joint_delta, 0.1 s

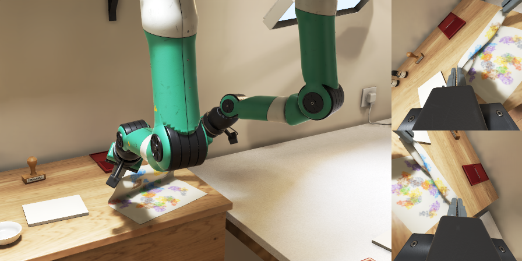R joints -11 -18 101 13 -39 -50, 325 -101 948, 66 27 -70, 66 -65 38, 2. L joints -16 -18 101 4 -37 -38, 322 97 947, 68 -24 -70, -63 -68 -37, 2. Torso joints 482. Base. Camera -707 773 1518, 69 -64 -34, -68 -74 1

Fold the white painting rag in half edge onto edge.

R454456482440560516498 L434457482392549577498 B500500500
